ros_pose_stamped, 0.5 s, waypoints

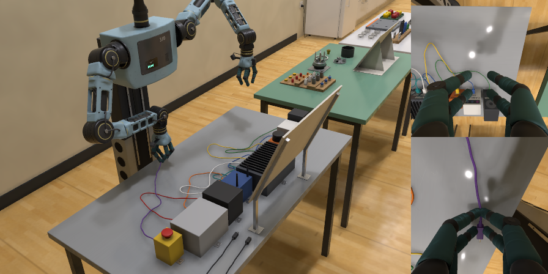R 160 -73 53, 0 0 -100, -96 -29 0, 0, tips 18 -3 131, 19 6 131, -19 12 130, -19 -10 130. L 300 420 281, 0 0 -100, -1 100 0, 25, tips 18 20 131, 19 -21 131, -19 -20 131, -19 21 131. Base. Camera 1325 -1191 1051, -55 68 -49, 79 61 -6
right_pose: {position: {x: 0.1601, y: -0.0731, z: 0.0534}, orientation: {x: 0.804, y: -0.594, z: 0.002, w: 0.000}}
right_gripper: {position: 0.0000}
right_thumb: {thumb_x: 0.0184, thumb_y: -0.0033, thumb_z: 0.1311}
right_index: {index_x: 0.0186, index_y: 0.0063, index_z: 0.1313}
right_middle: {middle_x: -0.0186, middle_y: 0.0123, middle_z: 0.1303}
right_ring: {ring_x: -0.0186, ring_y: -0.0098, ring_z: 0.1304}
left_pose: {position: {x: 0.2996, y: 0.4197, z: 0.2806}, orientation: {x: -0.003, y: 1.000, z: -0.001, w: 0.001}}
left_gripper: {position: 0.0249}
left_thumb: {thumb_x: 0.0184, thumb_y: 0.0204, thumb_z: 0.1313}
left_index: {index_x: 0.0186, index_y: -0.0207, index_z: 0.1310}
left_middle: {middle_x: -0.0186, middle_y: -0.0205, middle_z: 0.1311}
left_ring: {ring_x: -0.0186, ring_y: 0.0207, ring_z: 0.1309}
base: {forward: 0.0000, left: 0.0000, turn_left: 0.000}

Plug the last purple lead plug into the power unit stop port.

right_pose: {position: {x: 0.2486, y: -0.1702, z: 0.1269}, orientation: {x: 0.612, y: -0.791, z: 0.005, w: 0.005}}
right_thumb: {thumb_x: 0.0184, thumb_y: 0.0274, thumb_z: 0.1083}
right_index: {index_x: 0.0186, index_y: -0.0364, index_z: 0.0933}
right_middle: {middle_x: -0.0186, middle_y: -0.0294, middle_z: 0.0985}
right_ring: {ring_x: -0.0186, ring_y: 0.0303, ring_z: 0.0977}
left_pose: {position: {x: 0.2997, y: 0.4189, z: 0.2808}, orientation: {x: -0.003, y: 1.000, z: 0.000, w: 0.001}}
left_thumb: {thumb_x: 0.0184, thumb_y: 0.0201, thumb_z: 0.1313}
left_index: {index_x: 0.0186, index_y: -0.0202, index_z: 0.1309}
base: {forward: 0.0001, left: 0.0000, turn_left: 0.000}
